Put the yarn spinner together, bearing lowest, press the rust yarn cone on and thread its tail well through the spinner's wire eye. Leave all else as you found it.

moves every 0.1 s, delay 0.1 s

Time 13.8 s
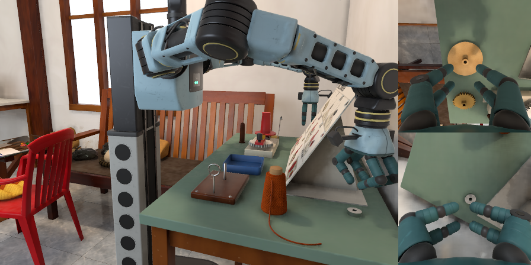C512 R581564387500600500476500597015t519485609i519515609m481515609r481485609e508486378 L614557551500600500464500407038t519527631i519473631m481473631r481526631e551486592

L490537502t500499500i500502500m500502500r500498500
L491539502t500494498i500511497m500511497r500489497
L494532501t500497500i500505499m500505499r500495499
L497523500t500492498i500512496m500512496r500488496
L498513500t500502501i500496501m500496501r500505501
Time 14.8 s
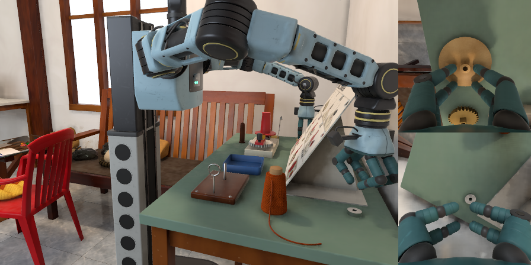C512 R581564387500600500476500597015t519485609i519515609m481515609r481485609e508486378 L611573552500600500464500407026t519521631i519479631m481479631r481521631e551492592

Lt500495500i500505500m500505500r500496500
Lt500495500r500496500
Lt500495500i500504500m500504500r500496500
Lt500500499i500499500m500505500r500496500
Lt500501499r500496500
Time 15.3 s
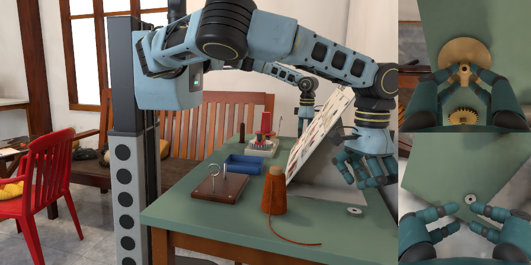C512 R581564387500600500476500597015t519485609i519515609m481515609r481485609e508486378 L611573552500600500464500407015t519515632i519484631m481486631r481514631e551492592

Lm500504500r500496500
Lm500505500r500496500
Lr500496500
Lm500505500r500496500
Lr500496500
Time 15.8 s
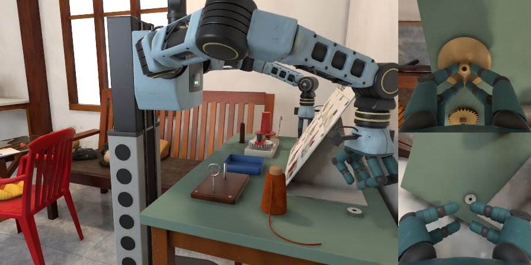C512 R581564387500600500476500597015t519485609i519515609m481515609r481485609e508486378 L611573552500600500464500407017t519516631i519483631m481492631r481509631e551492592

Lt500495499i500509497m500507497r500493497
Lt500489496i500519493m500516491r500484491
Lt500483493i500526488m500524485r500476485
hold
Lt500484493
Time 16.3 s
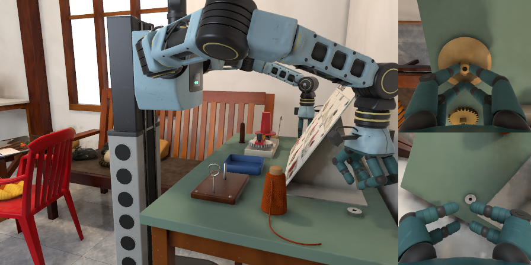C512 R581564387500600500476500597015t519485609i519515609m481515609r481485609e508486378 L611574552500600500464500407011t519514630i519486630m481495630r481505630e551492592

R498504502
R497515505
R497525508
R497532509
R497534508
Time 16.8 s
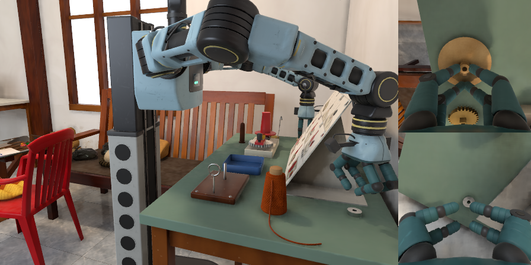C512 R581569388500600500476500597015t519485609i519515609m481515609r481485609e509487379 L611573552500600500464500407011t519514630i519486630m481495630r481505630e551492592

R497534506
R497530504
R498523502
R498515501
hold
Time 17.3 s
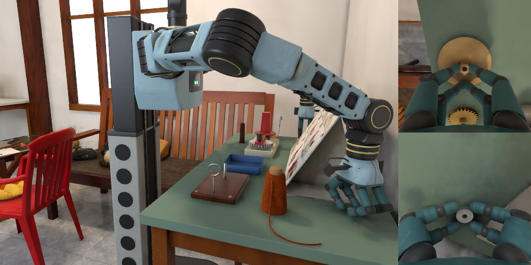C512 R580581390499600500476500597015t519485609i519515609m481515609r481485609e511492380 L611573552500600500464500407011t519514630i519486630m481495630r481505630e551492592

R499503500
hold
Rt500504501i500496501m500496501r500504501
hold
Rt500504501i500496501m500496501r500504501
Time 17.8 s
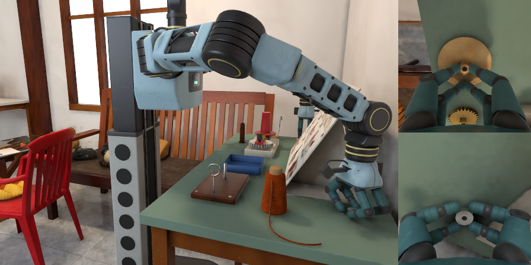C512 R580582391500600500476500597012t519486609i519514609m481514609r481486609e512493380 L611573552500600500464500407011t519514630i519486630m481495630r481505630e551492592

Rt500505500i500495500m500495500r500505500
Rt500505500i500495500m500495500r500505500
Rt500505500i500501500m500498500r500499500
Rt500503497i500495496m500495496r500505496
Rt500506494i500488490m500488490r500512490
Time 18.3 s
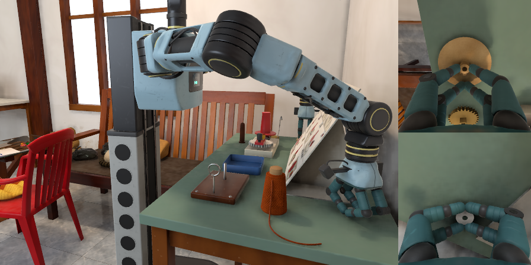C512 R580582391500600500476500597000t519494608i519509608m481508608r481491608e512493380 L611574552500600500464500407011t519514630i519486630m481495630r481505630e551492592

Rt500511489i500480482m500481482r500519482
Rt500511491i500483485m500484485r500517485
Rt500509493i500486488m500486488r500514489
hold
Rt500509493r500514488
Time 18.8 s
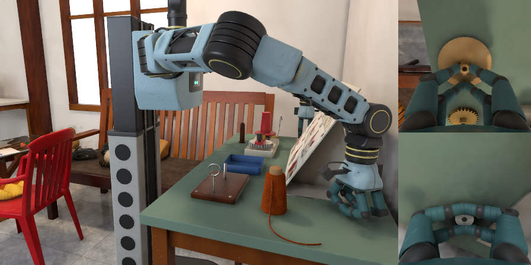C512 R580582390500600500476500597000t519497605i519502605m481503605r481497605e512493380 L611573552500600500464500407011t519514630i519486630m481495630r481505630e551492592

R499495500t500510492i500486487m500485486 L499493500
R497489500r500515487 L498485498500501500500
R490478497500499500500 L495473494500507500500
R480467493i500485486m500484485r500515486 L492464489500514500500
R468458489500498500500t500511491 L488456483500521500500
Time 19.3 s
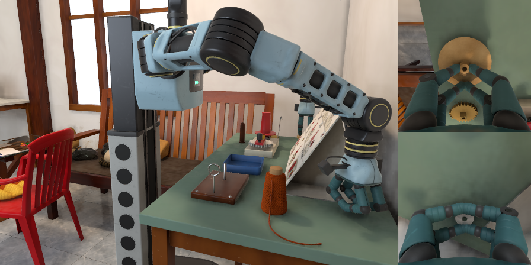C512 R579578390500600500476500597000t519497606i519502606m481503607r481498606e510492379 L611568551500600500461500408011t519514630i519486630m481495630r481505630e551490593

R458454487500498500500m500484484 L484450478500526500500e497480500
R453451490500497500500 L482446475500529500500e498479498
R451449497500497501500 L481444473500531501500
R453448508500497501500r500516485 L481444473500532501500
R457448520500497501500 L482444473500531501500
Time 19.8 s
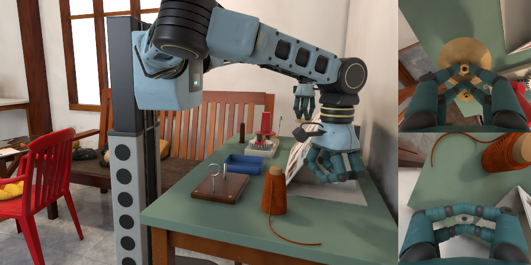C512 R564561386501600499473501596000t519497607i519502606m481503607r481497606e491486370 L605550543501600500433500426011t519514630i519486630m481495630r481505630e549483594

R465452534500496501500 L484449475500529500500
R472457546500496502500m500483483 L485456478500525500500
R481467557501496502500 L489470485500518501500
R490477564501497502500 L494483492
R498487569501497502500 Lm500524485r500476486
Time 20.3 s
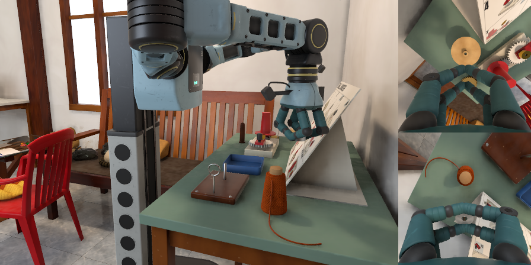C512 R550542402501600499468501595000t519497607i519502606m481503607r481498607e481484368 L599530533501600500410500457000t519506627i519495627m481495630r481505630e549477592

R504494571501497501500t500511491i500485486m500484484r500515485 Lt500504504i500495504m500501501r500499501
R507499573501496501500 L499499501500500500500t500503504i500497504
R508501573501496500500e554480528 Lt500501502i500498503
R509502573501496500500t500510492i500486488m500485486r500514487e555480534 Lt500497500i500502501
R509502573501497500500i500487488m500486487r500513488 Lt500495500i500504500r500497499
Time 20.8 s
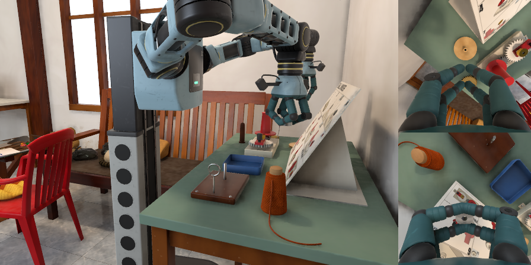C512 R553540430500600499464501593000t519497607i519502607m481503608r481498607e498477375 L599529532500600500409500459000t519509631i519492631m481493632r481507632e549477591

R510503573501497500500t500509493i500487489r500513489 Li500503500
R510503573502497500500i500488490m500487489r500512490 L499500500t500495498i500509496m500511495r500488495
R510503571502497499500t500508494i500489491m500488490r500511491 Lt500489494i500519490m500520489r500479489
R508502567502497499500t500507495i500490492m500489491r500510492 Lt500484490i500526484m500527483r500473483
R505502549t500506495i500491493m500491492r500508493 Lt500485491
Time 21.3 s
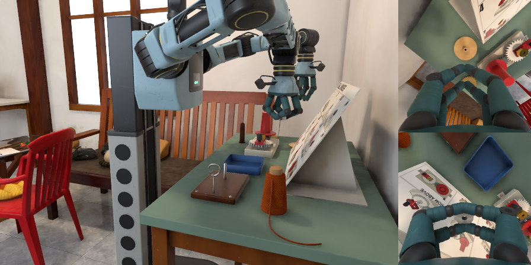C512 R557541458500600499460501592000t519497608i519502607m481503608r481498608e519471392 L599529532500600500409500459000t519505630i519495631m481495632r481505631e549476591

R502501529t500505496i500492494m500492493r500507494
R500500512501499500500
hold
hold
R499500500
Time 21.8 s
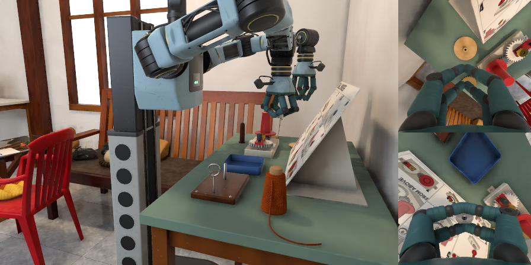C512 R559542468500600499459500591000t519497608i519502607m481503608r481498608e525471401 L599529532500600500409500459000t519505630i519495631m481495632r481505631e549476591

L499504499500504500500t500487493i500523486m500524485r500476485
L500515498500513500500t500495497i500512493m500513492r500487492
L501527496500523500500t500507500i500495499m500495498r500505498
L501539494500532500500t500516501i500484501m500484500r500516500
L502546493500538499500t500510501i500488501m500489500r500512500
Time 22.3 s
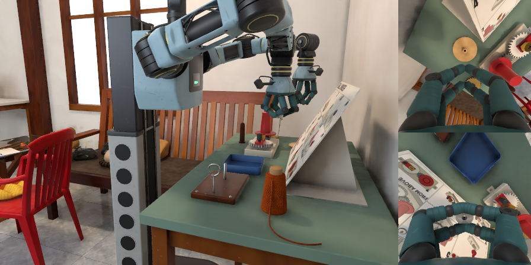C512 R559542468500600500459500591000t519497608i519502607m481503608r481498608e526471401 L599535532500600500404499473000t519509630i519493630m481492630r481507630e550478591

L502549493500541499500t500515501i500483501m500483501r500517501e508515494
L501547494500540499500e508514493
L501541494500536500500
L500532495499528500500
L500520497
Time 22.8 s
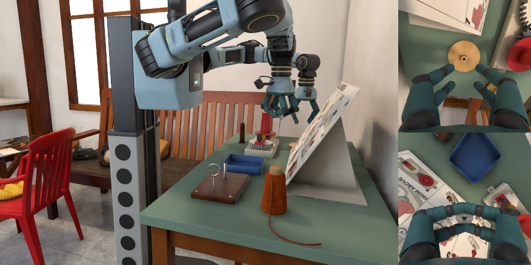C512 R559542468500600500459500591000t519497608i519502607m481503608r481498608e526471401 L600552529500600500402500522035t519527631i519475631m481474631r481525631e553484588

hold
L499503499500503499500
Rr500508494
hold
Rr500507494
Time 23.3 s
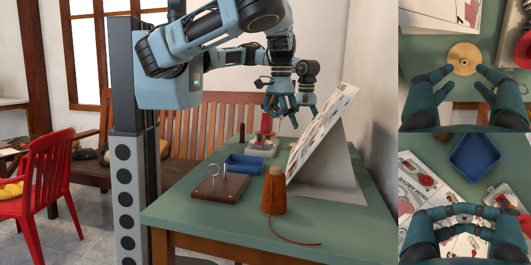C512 R559542468500600500459500591000t519497608i519502608m481503608r481498608e526471401 L601557529500600500407500536037t519527631i519473631m481473631r481527631e554486588

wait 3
L500512504t500498499i500503499m500503499r500497499
L502525507t500493498i500511497m500512497r500489497
L502536508t500498499i500504499m500505499r500496499
L502538506t500492499i500512497m500512497r500488497
L501533504t500499500i500502500m500502500r500498500
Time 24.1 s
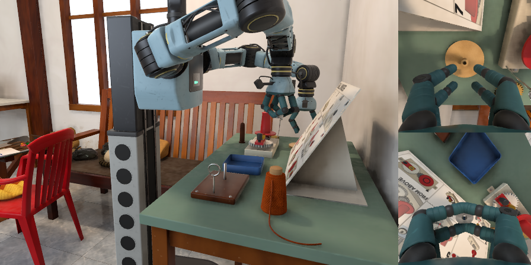C512 R559542468500600500459500591000t519497608i519502608m481503608r481498608e526471401 L601564530500600500407500536027t519523630i519480630m481480630r481520630e554489588

L499524502t500493498i500510497m500511497r500490497
L499513501t500503501i500494502m500494502r500506502
L499506500t500503502
Li500492503
Lt500497501i500502501m500503501r500498501
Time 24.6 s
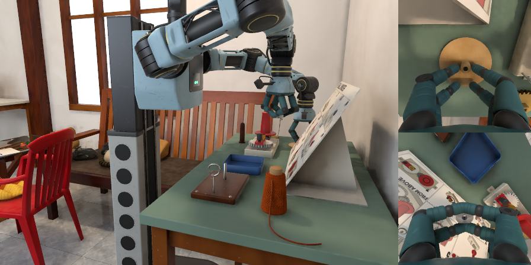C512 R559542468500600500459500591000t519497608i519502608m481503608r481498608e526471401 L602573531500600500407500536020t519520630i519483629m481484629r481517629e555492587

Lt500495500m500504500r500497500
Lt500495500i500505500m500505500r500496500
Rm500491493r500508494 Lt500495500i500505500m500505500r500496500
Lt500495500i500505500
Lt500495500i500505500m500504500r500496500
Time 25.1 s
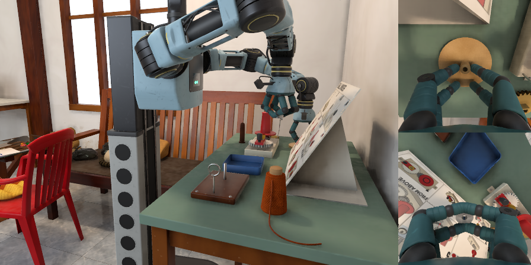C512 R559542468500600500459500591000t519497608i519502608m481503608r481498608e526471401 L602574531500600500407500536017t519517631i519483631m481484631r481517631e555492587

Rm500492493r500507494 Lt500500499i500499500m500505500r500496501
Lt500501499i500500499
Lm500505500r500496500
Lm500505500r500494500
Lm500505500
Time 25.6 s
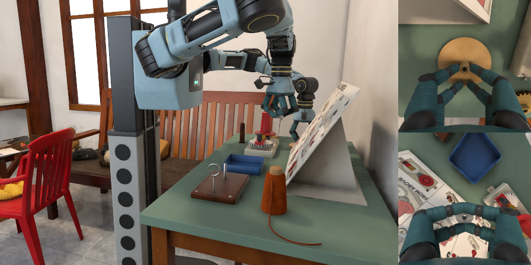C512 R559542468500600500459500591000t519497608i519502608m481503609r481498608e526471401 L602574531500600500407500536015t519516631i519484631m481491631r481512631e555492587

Lr500495500
Lt500497499i500505499m500504498r500495498
Lt500491497i500514495m500513493r500486493
Lt500485494i500523490m500522487r500478487
Lt500484493i500524488m500523486r500477486
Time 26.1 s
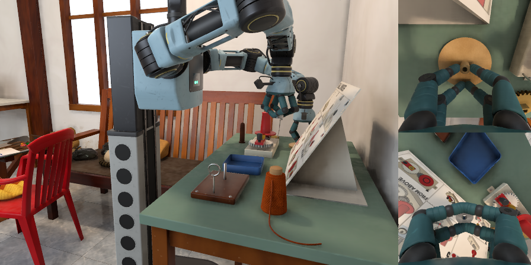C512 R559542468500600500459500591000t519497608i519502608m481503609r481498608e526471401 L602574531500600500407500536012t519515630i519486631m481495631r481507631e555492587

Lt500484493m500523486r500477486
Rm500491493r500508494
L499495500
L499486500i500524488
L499474499500499500500
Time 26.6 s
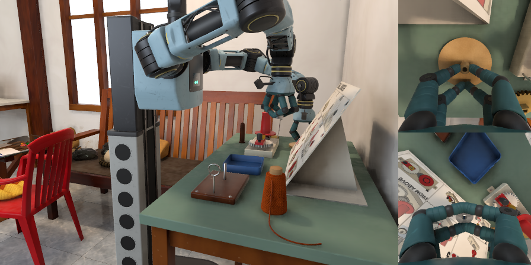C512 R559542468500600500459500591000t519496608i519502608m481503609r481497608e526471401 L602573531500600500407500536010t519514630i519487630m481496630r481506630e555492587

L499462499500498500500e496484504
Rm500492493r500507494 L499454499500493500500e496480503
Rm500491492r500508493 L499451500500484500500
L499449500500475500500
Rt500507494i500491492m500490491r500509492 L498446500500467501500
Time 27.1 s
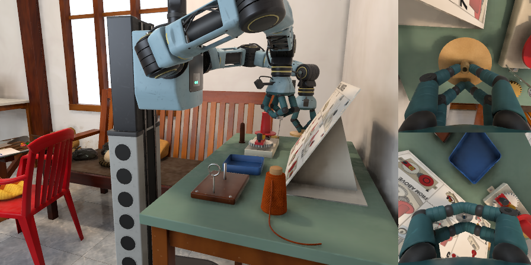C512 R559542468500600500459500591000t519496609i519503608m481504609r481497608e526471401 L602559531500600499404501530010t519514630i519487630m481496630r481506630e553486589

Ri500490492m500489490r500510491 L496443499500463501500
Rt500508494i500489491r500511491 L492442500501460501500
Rt500509492i500488489m500486487r500512489 L486446500501462500500
Rt500510492i500487489r500513489 L481456501501466500500
Rt500510491r500513488 L481468501500474500500
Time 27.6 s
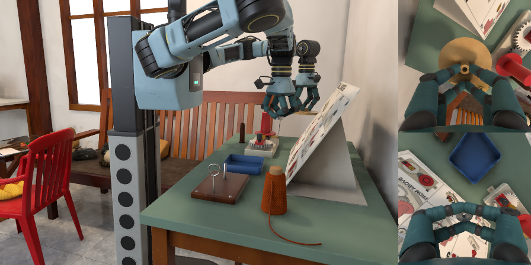C512 R559542468500600500459500591000t519495609i519503608m481505610r481497608e526471401 L600537531500600500402500481010t519514630i519487630m481496630r481506630e551479591

Rt500511491i500486488m500484486 L487482501500484501500
Rt500511490i500485487m500484484r500514487 L493491500
Rm500483484
Rr500515487
hold
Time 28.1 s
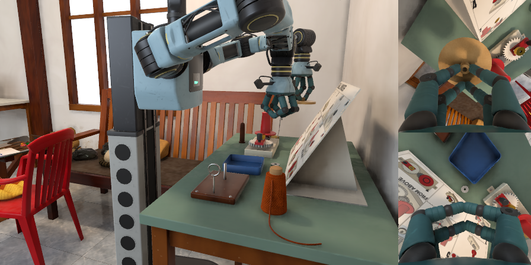C512 R559542468500600500459500591000t519495610i519504608m481505610r481496609e526471401 L595529532500600500409500459010t519514630i519487630m481496630r481506630e548477593

hold
hold
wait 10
B499499500
B496494500
B491485500
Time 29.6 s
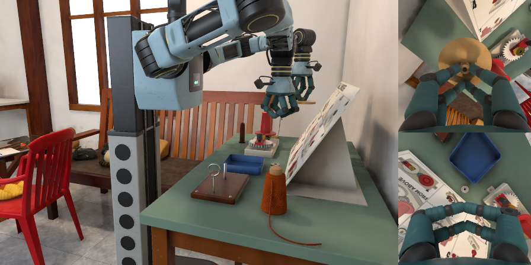C512 R559542468500600500459500591000t519495610i519504608m481505610r481496609e525471401 L595529532500600500409499458010t519514630i519487630m481496630r481506630e548477592

B486476500
B481467500
B476460499
B472453499
B469448500
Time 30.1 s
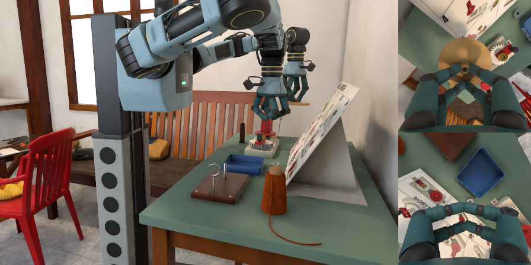C512 R547542456500600500459500591000t519495610i519504608m481505610r481496609e514471389 L584529519500600500409499459010t519514630i519487630m481496630r481506630e537477580

B467445500
B466444500
B466443500
B467444500
B468447499
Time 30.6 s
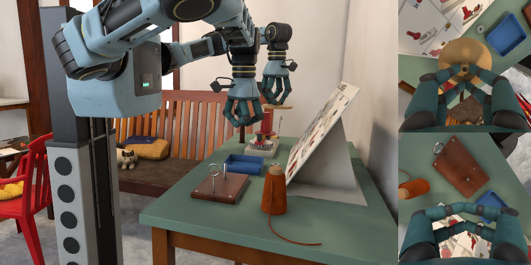C512 R525542434500600500459500591000t519495610i519504608m481505610r481496609e490471364 L562529497500600500409500459010t519514630i519487630m481496630r481506630e513477555

B471451499
B474457500
B478464500
B483472500
B489481500
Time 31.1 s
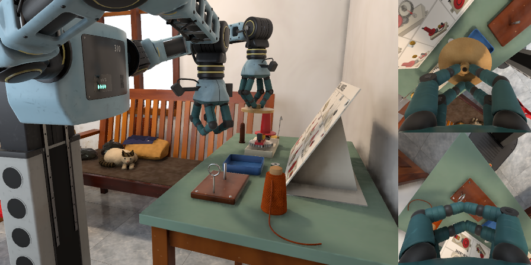C512 R504542410500600500459500591000t519495610i519504608m481505610r481496609e469471343 L541529474500600500409500459010t519514630i519487630m481496630r481506630e493477534

B495491500
hold
hold
hold
hold
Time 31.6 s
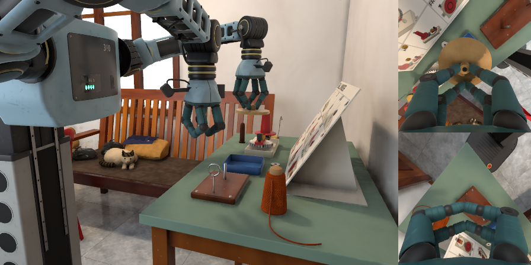C512 R499542405500600500459500591000t519495610i519504608m481505610r481496609e465471338 L536530469499600500409499459010t519514630i519487630m481496630r481506630e489477529

hold
hold
hold
hold
hold
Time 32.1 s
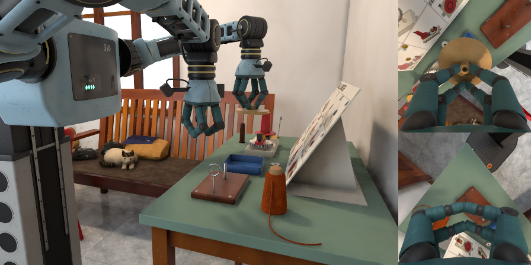C512 R499542405500600500459500591000t519495610i519504608m481505610r481496609e465471338 L536529469500600500409500459010t519514630i519487630m481496630r481506630e489477529

hold
hold
Lt500486494i500525487
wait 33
B500501500
B500507502
B500517505
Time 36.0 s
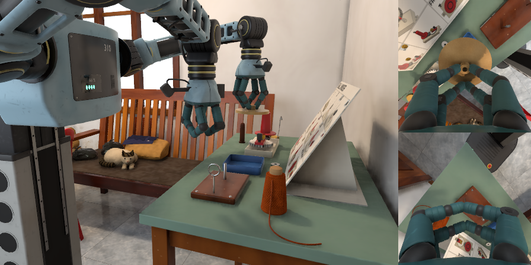C512 R499542405500600500459500591000t519495610i519504608m481505610r481496609e465471338 L536529469500600500409500459010t519514630i519487630m481496630r481506630e489477530

B501529509
B501540512
B501548515
B501554517
B500557518
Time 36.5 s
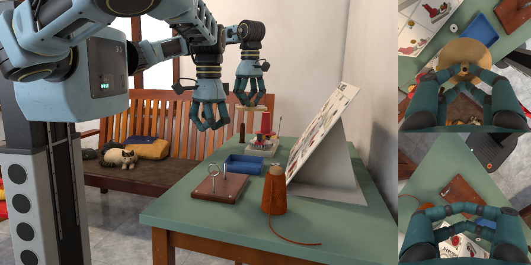C512 R504542425500600500456500590000t519495610i519504608m481505610r481496609e473471357 L538529490500600500411500455010t519514630i519487630m481496630r481506630e489477549

B500558517
B501557517
B501553516
B501547515
B501539512
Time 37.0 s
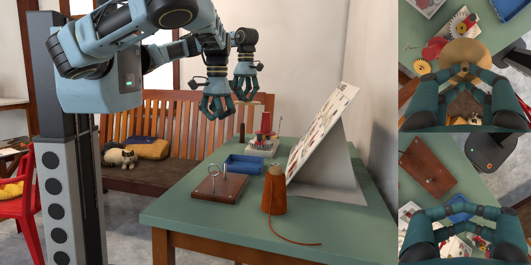C512 R511542462500600499450500586000t519495610i519504608m481505610r481496609e484471392 L541529529500600499414499450010t519514630i519487630m481496630r481506630e488477584

B500529509
B500517505
hold
hold
hold
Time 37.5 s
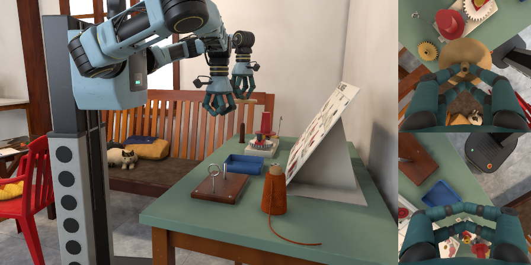C512 R513542478500600499447500585000t519495610i519504608m481505610r481496609e489471406 L541529546500600499415499447010t519514630i519487630m481496630r481506630e487477599

hold
hold
hold
hold
hold
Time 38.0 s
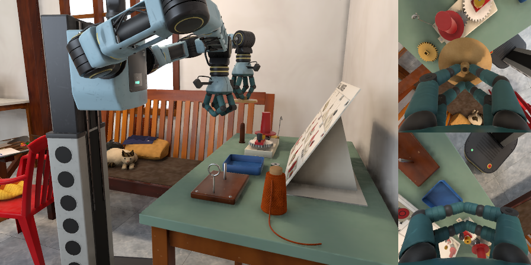C512 R513542478500600499447500585000t519495610i519504608m481505610r481496609e489471407 L541529545500600500415499447010t519514630i519487630m481496630r481506630e487477599

hold
hold
hold
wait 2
R512506496500506500500
R525512494500513500500t500509492i500488490m500486487r500511490
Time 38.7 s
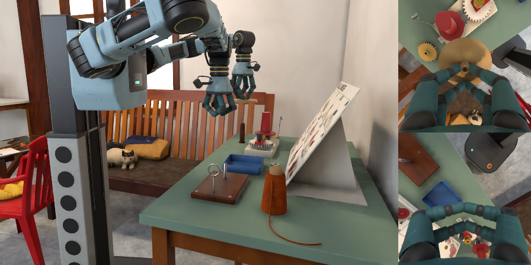C512 R513542478500600500447500585000t519495610i519504608m481505610r481496609e489471407 L541529545500600500415500447010t519514630i519487630m481496630r481506630e487477599

R536517491500519500500t500502496i500497496m500496494r500503496
R541519491500521499500t500496499i500505500m500503498r500495500
R543519490500522499500t500493500i500508501m500507499r500492501
R543520490500523499500t500495500
R543520490500523499500t500495500i500506501m500506500r500494501
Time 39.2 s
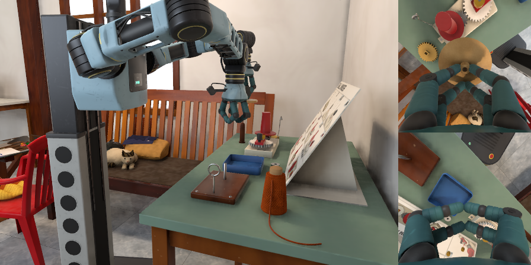C512 R526548475499600499468500595001t519491609i519508608m481509609r481492609e491475409 L542529545500600500415500447010t519514630i519487630m481496630r481506630e487477599

R543520489500523499500t500496500i500505500m500505500r500495500 L498501497
R544520489500522498500 L494509487
R544520489500523498500 L489519475
R544520489500523498500 L484528464
R543520490501523499500 L482532458
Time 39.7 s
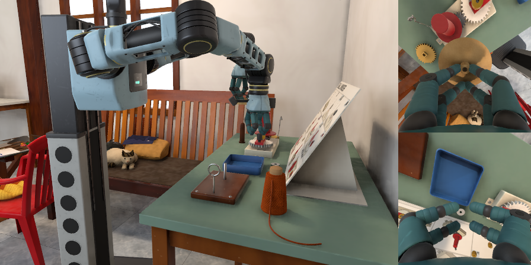C512 R544556471499600499499501600014t519485609i519515609m481515609r481485609e495482416 L540532542500600500415500447010t519514630i519487630m481496630r481506630e488477598

R539518491501521499500 L483531460
R534515492500518498500 L485526466
R523510495500512498500 L489517477
R512505497 L493509487
R504502499
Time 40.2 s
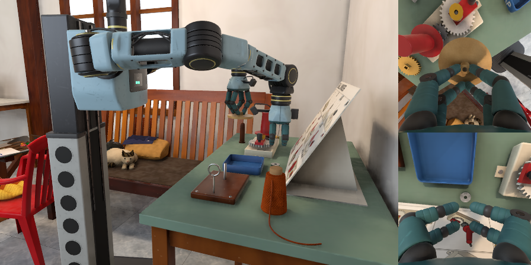C512 R560563467499600500526500596015t519484609i519515609m481516609r481484609e498490426 L535543528500600500415500447010t519514630i519487630m481496630r481506630e494479592

R500500499500501499500
hold
hold
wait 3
R496510501
R493522502
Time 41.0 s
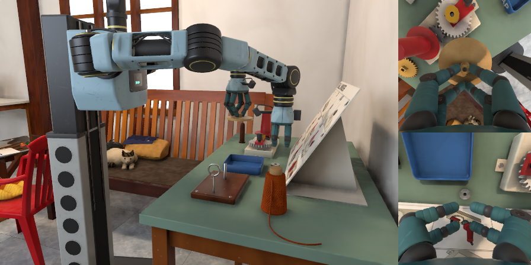C512 R561564467500600500529500596015t519484609i519515609m481516609r481484609e498491426 L534544526500600500415500447010t519514630i519487630m481496630r481506630e495480592

R490531502
R490534502
R492534501 Lt500486495i500525486
R494532501
R497525501
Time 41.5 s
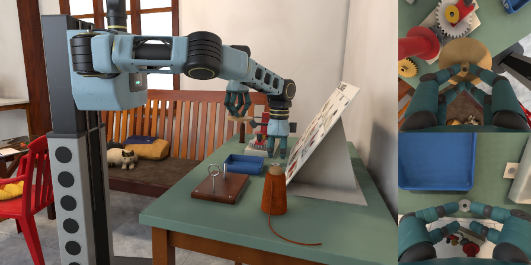C512 R559575468500600500529500596015t519484609i519515609m481516609r481484609e498496427 L534544526500600500415500447010t519514630i519487630m481496630r481506630e495480592

R497518500
R499510499
R498505499
hold
Rt500505500i500495500m500495500r500505500
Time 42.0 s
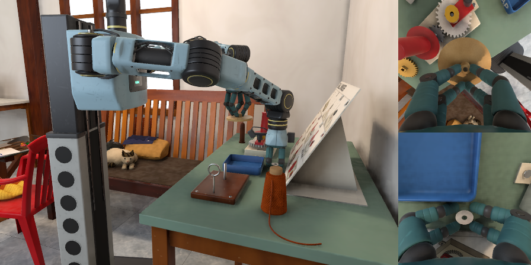C512 R558582469500600500529500596014t519485609i519515609m481516609r481485609e498500428 L534544527500600500415500447010t519515631i519488630m481496630r481506630e495480592

hold
hold
Rt500504501i500496501m500496501r500504501
Rt500504501i500496501m500496501r500504501
Rt500504501i500496501m500496501r500504501 Lt500484493i500523487
